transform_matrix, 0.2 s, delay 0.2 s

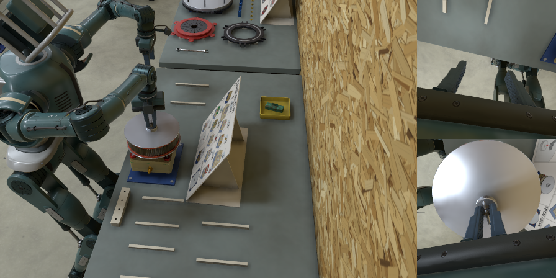R 411 -17 1026, 0 0 -100, 97 23 0, 13. L 330 332 1052, 0 0 -100, 3 -100 0, 70. Base. Camera 769 -1126 2019, -10 72 -68, 99 12 -1
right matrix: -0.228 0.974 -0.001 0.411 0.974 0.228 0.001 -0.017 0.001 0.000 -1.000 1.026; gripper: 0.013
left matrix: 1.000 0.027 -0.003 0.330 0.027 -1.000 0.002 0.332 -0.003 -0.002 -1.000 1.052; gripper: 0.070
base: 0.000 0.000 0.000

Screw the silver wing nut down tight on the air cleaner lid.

right matrix: -0.226 0.974 -0.001 0.412 0.974 0.226 0.001 -0.017 0.001 0.000 -1.000 1.027; gripper: 0.052
left matrix: 1.000 0.027 -0.003 0.330 0.027 -1.000 0.001 0.332 -0.003 -0.002 -1.000 1.052
